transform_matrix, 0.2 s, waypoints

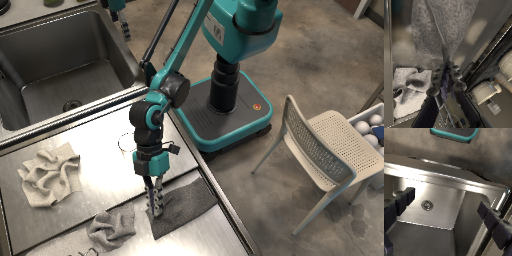R 530 35 113, 0 0 -100, 0 100 0, 116. L 692 686 57, 25 56 -79, -55 75 36, 3. Camera 736 978 856, -26 -49 -83, -88 47 0
right matrix: -1.000 0.001 -0.002 0.530 0.001 1.000 -0.002 0.035 0.002 -0.002 -1.000 0.113; gripper: 0.116
left matrix: -0.796 -0.551 0.249 0.692 -0.343 0.751 0.564 0.686 -0.498 0.364 -0.787 0.057; gripper: 0.003

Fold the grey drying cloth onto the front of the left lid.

right matrix: -1.000 0.000 0.000 0.530 0.000 1.000 -0.001 0.035 0.000 -0.001 -1.000 0.113
left matrix: -0.797 -0.550 0.248 0.701 -0.342 0.751 0.565 0.680 -0.497 0.365 -0.787 0.031; gripper: 0.001
